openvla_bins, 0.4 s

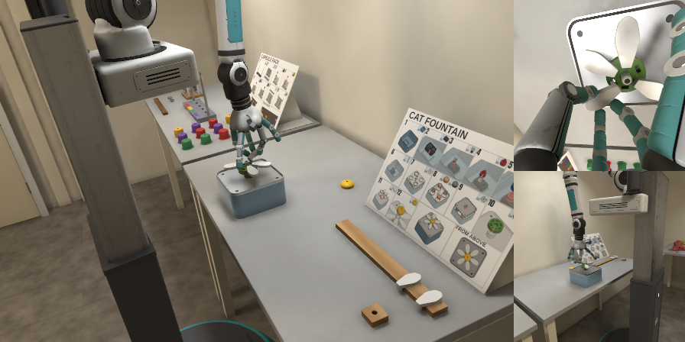R -7 -66 1302, 24 84 48, -76 -15 64, 30, tips 0 -17 147, 112 -36 130, 14 21 150, -15 23 150, -86 -28 147. Base. Camera 686, -14 -88 -45

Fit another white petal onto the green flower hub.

128 130 129 127 129 128 25 128 128 128 128 128 128 128 128 128 128 128 128 128 128 128 128 128 128
